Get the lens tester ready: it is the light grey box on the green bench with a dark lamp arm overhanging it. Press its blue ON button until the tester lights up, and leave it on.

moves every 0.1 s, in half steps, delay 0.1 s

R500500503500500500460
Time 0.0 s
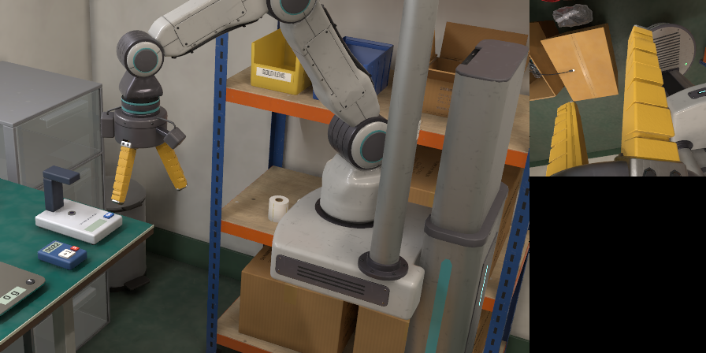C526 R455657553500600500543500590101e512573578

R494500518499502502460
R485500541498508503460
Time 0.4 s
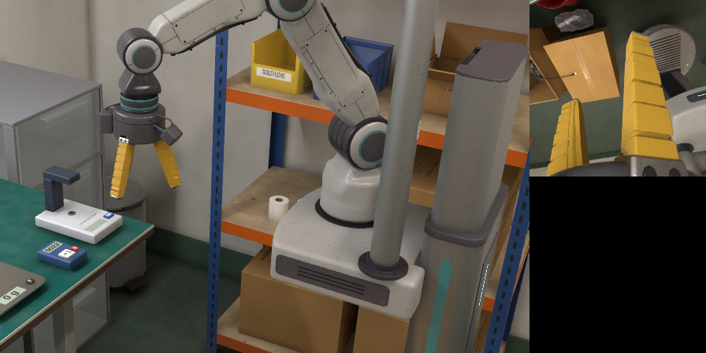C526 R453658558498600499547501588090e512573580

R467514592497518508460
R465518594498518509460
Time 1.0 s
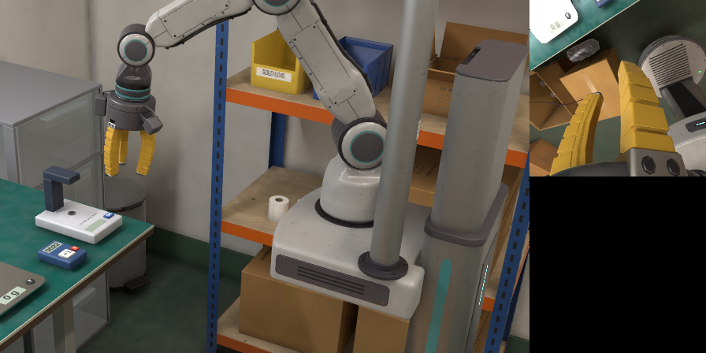C526 R442664588489599499563508578040e508574592

R469538592501512508465
R471540590503512510500
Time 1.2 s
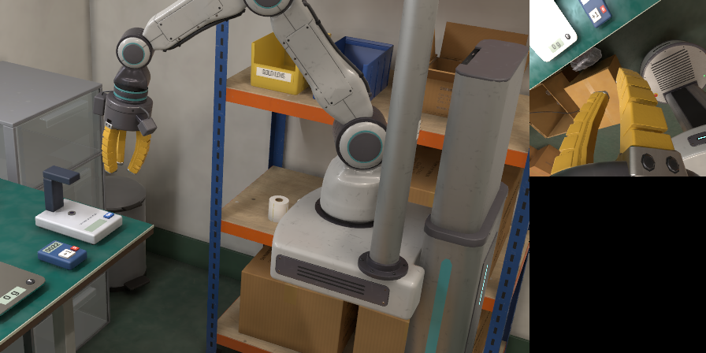C526 R438668597486599500566509574023e506575596

R472544589503512510500
R473548587503510510500
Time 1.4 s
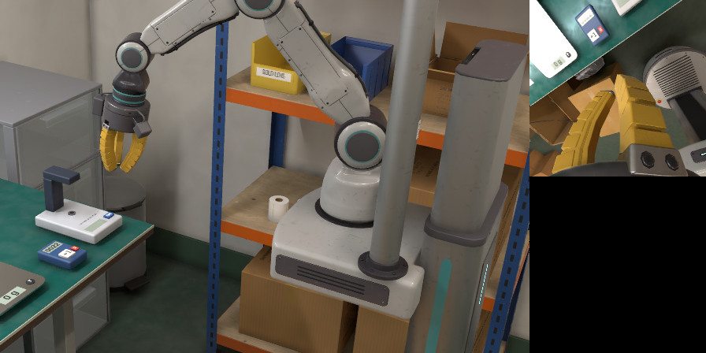C526 R435673607483598502569511571006e503578600

R473550587503510510500
R473552584503508510500
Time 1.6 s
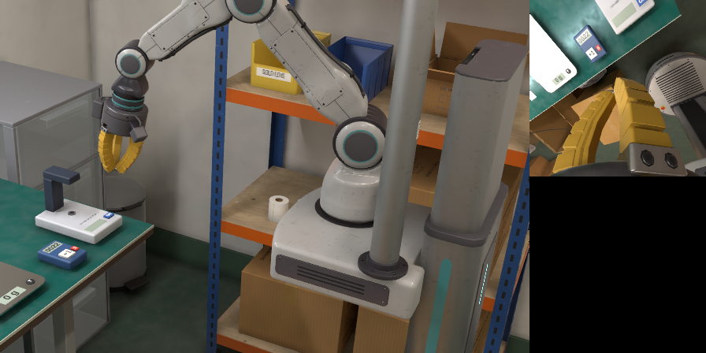C526 R431679616480598503572512569001e499581604

R472556581504508508500
R473560580504506508500
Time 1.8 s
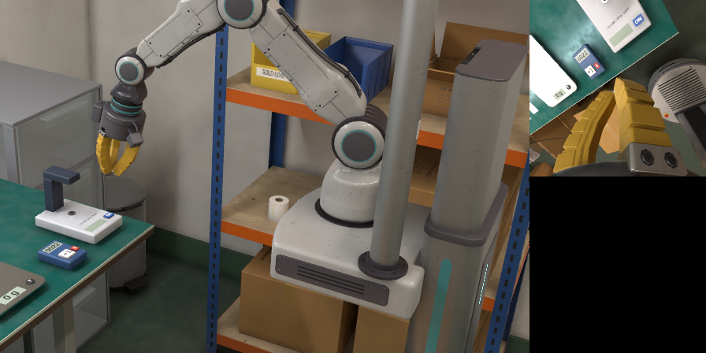C526 R428685625477597505573514567001e496585609

R474564575506504509500
R475566571506504509500
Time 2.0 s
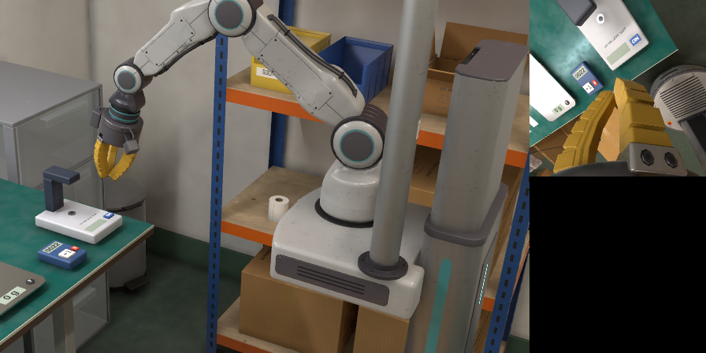C526 R425692633475596507574515565001e492591613

R476564562504504508500
R478558551504502508500
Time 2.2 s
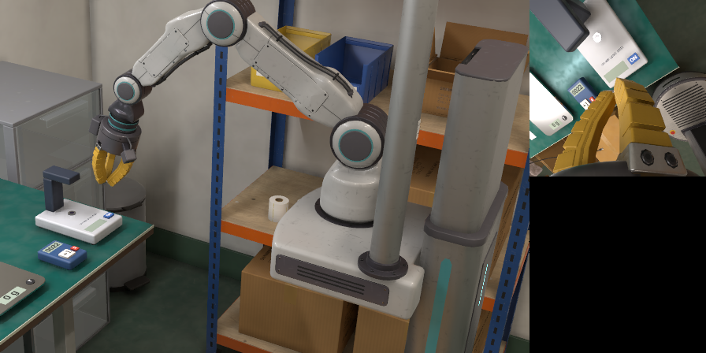C526 R422699641472596509575516564001e488597618

R482548534505500506500
R487536520504498505500
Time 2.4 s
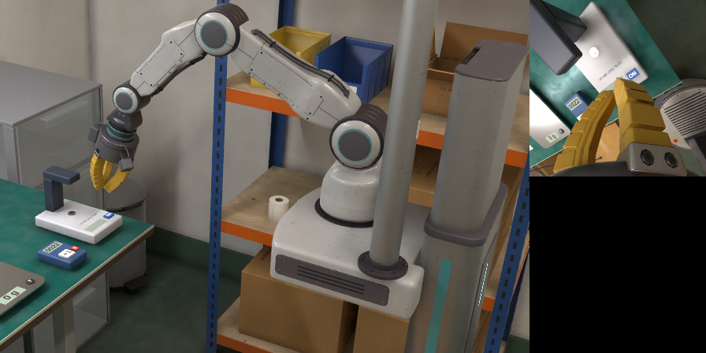C526 R419705645470595511575517564001e485603621

R492522511
hold
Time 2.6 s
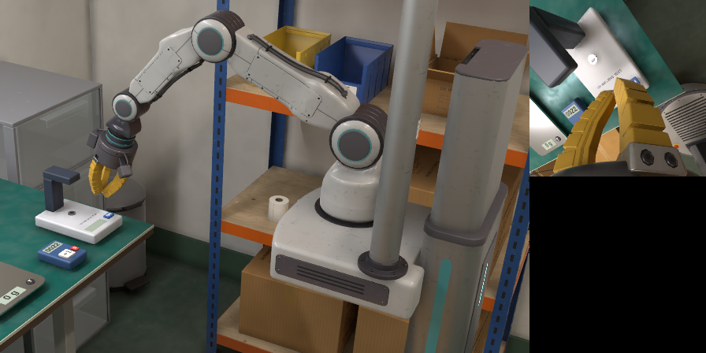C526 R418709647469594512574517565001e484607622

hold
hold
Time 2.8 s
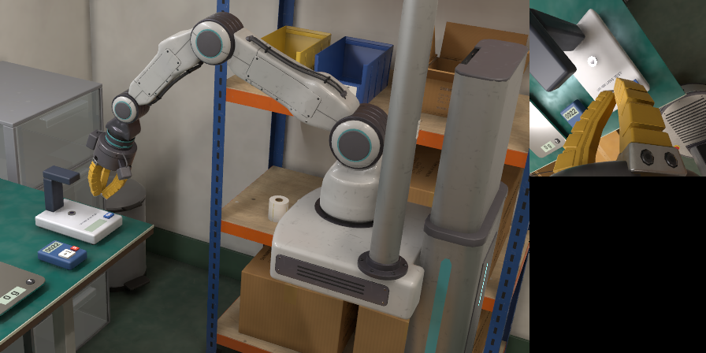C526 R418709647468594512574517565001e483608623

hold
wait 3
R502518507
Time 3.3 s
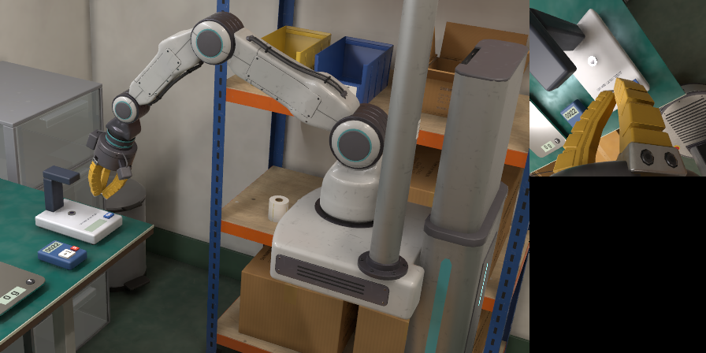C526 R418709647468594512574517565001e483608623

R502538511500502500500
R500542510
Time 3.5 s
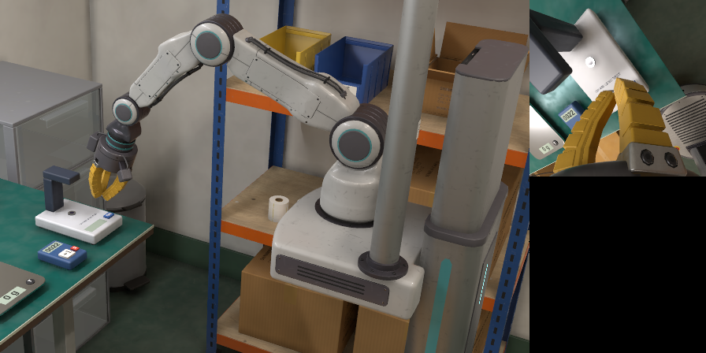C526 R418712648468594512574517565001e483609623

R500536507
R500530503
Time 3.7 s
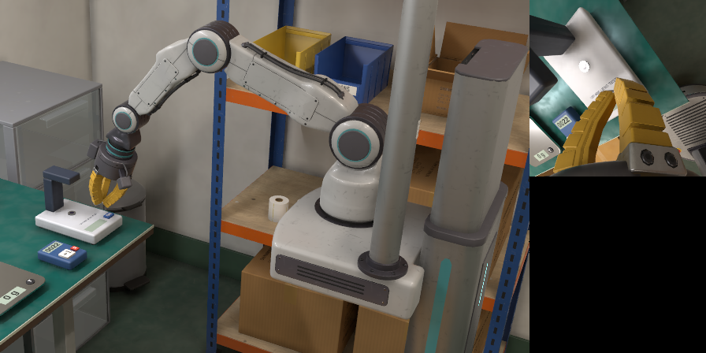C526 R417717649468594512575517564001e482612624

R500522503
R502516501
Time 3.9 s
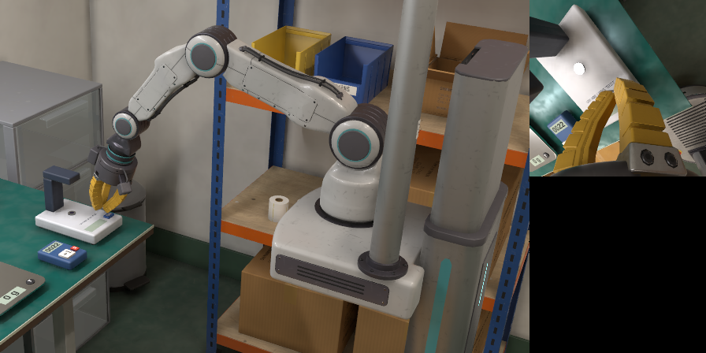C526 R417720649468594512575517564001e481615625

R502512501
hold
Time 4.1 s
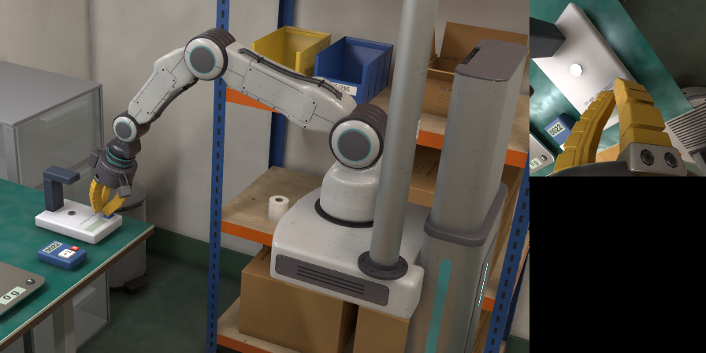C526 R417722649468594512575517564001e480617625

hold
R504484501
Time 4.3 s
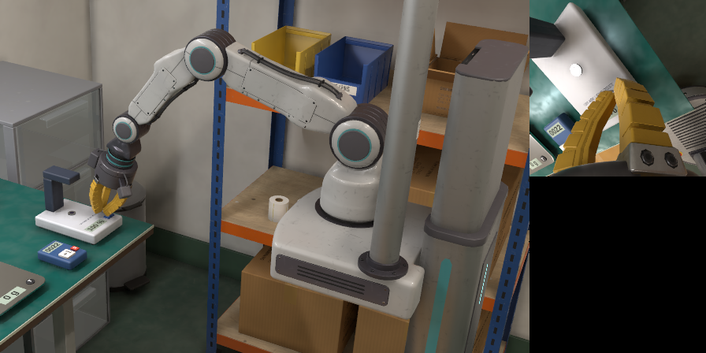C526 R417722649468594512575517564001e480617625

R508460499500500500540
R519434494500500500540
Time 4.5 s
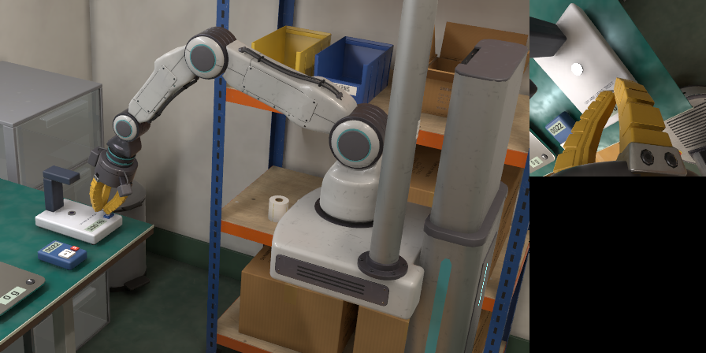C526 R418719649468594512575517564001e481616625

R534420488500500500540
R546420482500500500540
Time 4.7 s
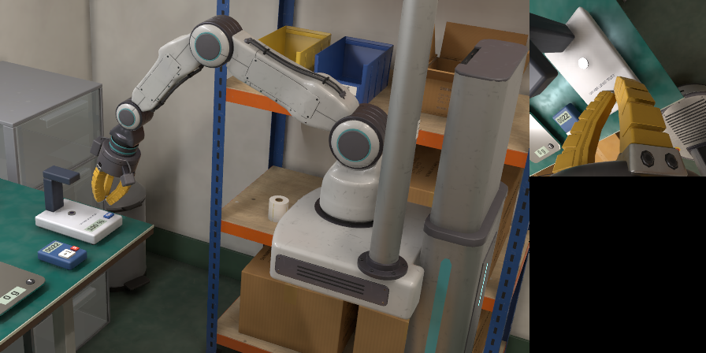C526 R420711648468594512575517564009e483609624

R555430479500500500540
R558442478498500499540
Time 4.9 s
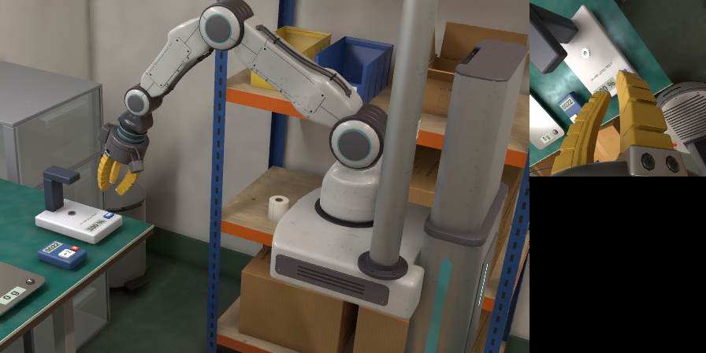C526 R426703646468594513575517564025e488600622

R557452480498500499540
R546464485498500499540
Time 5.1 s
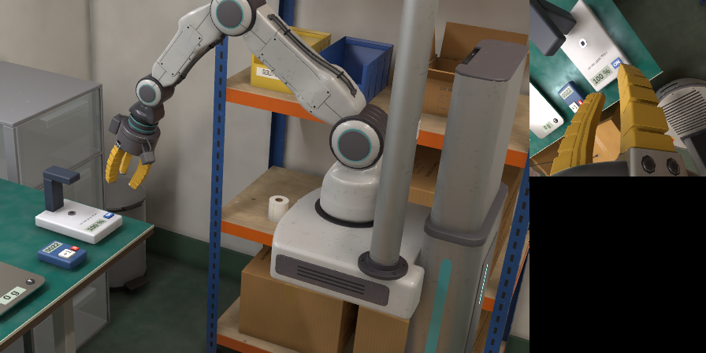C526 R432697643468594513575517564042e493592620

R534474488498500499540
R519488494498500499540
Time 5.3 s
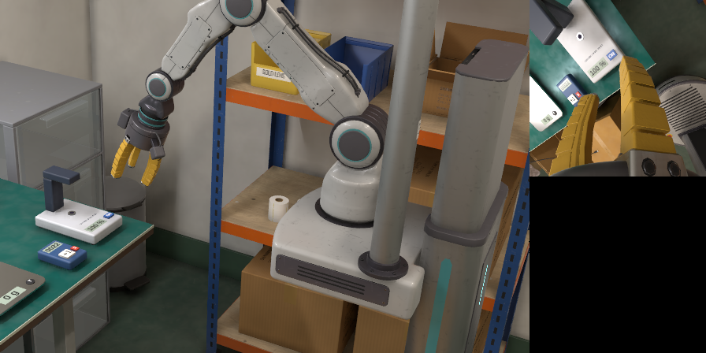C526 R437693642468594513575517564060e497587619

R507498498498500499537
R502500501
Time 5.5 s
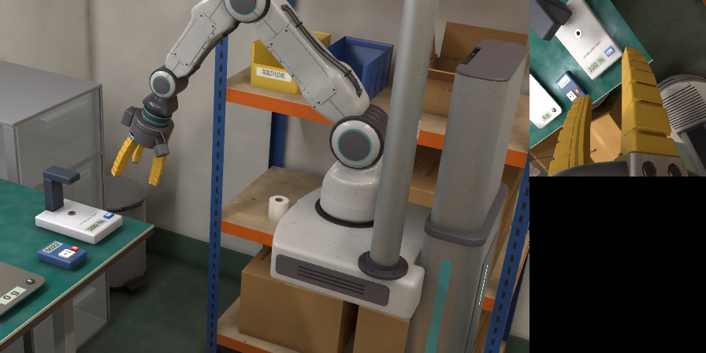C526 R438692641468594512575517564077e499585618

R500500503500500500500
hold
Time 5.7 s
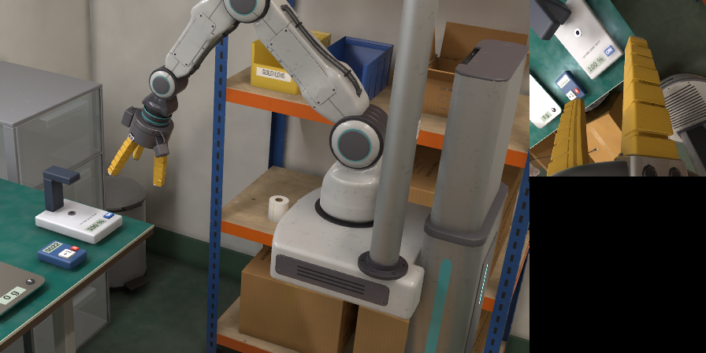C526 R438692641468594512575517564093e499585618

hold
hold
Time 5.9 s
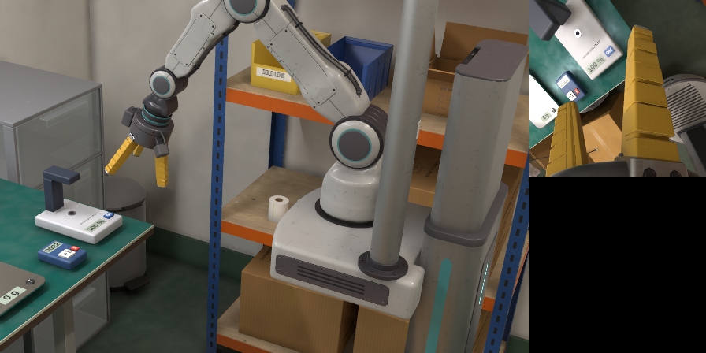C526 R438692641468594512575517564101e499585618

hold
hold
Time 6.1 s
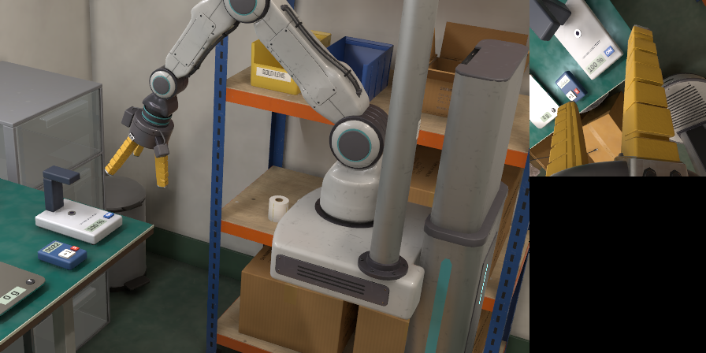C526 R438692641468594512575517564101e499585618

hold
hold
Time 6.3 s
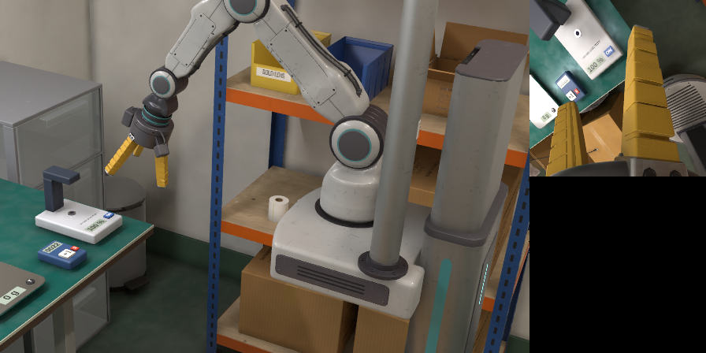C526 R438692641468594512575517564101e499585618

hold
hold
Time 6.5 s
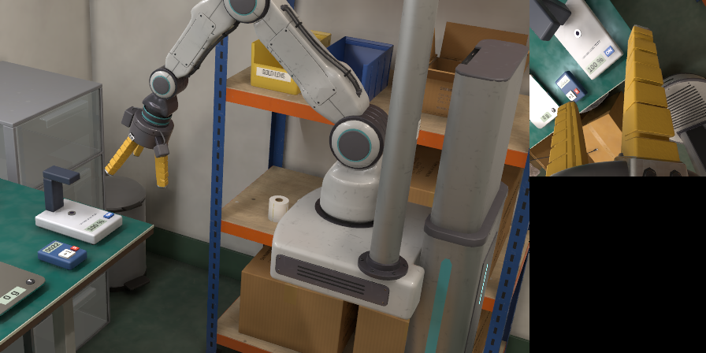C526 R438692641468594512575517564101e499585618

hold
hold
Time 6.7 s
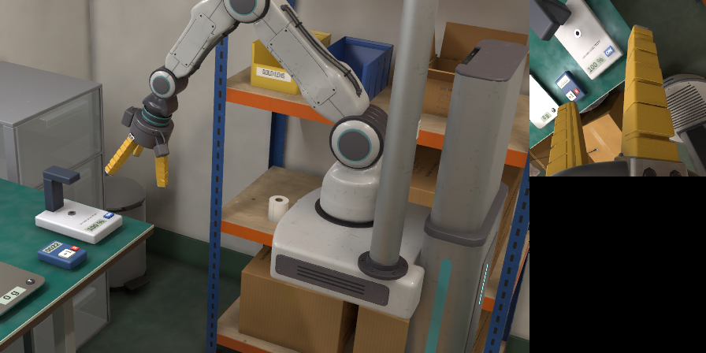C526 R438692641468594512575517564101e499585618

done
